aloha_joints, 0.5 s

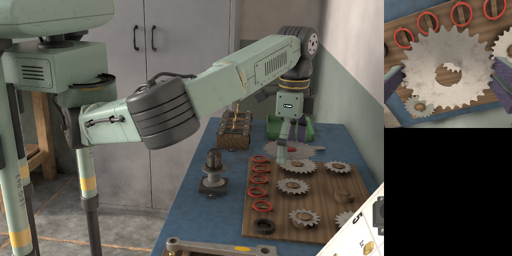R joints 42 107 -74 105 -70 100 -106, 675 106 108, 1 0 -100, 14 99 0, 116. Torso joints 573. Base. Camera 733 -738 459, -31 89 -34, 95 32 0
[0.736, 1.867, -1.294, 1.825, -1.220, 1.745, -1.844, 0.96, 0.573, 0.000, 0.000, 0.000]

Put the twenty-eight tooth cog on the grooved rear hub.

[0.867, 1.848, -1.144, 2.107, -1.106, 1.775, -1.867, 0.83, 0.573, 0.000, 0.000, 0.000]
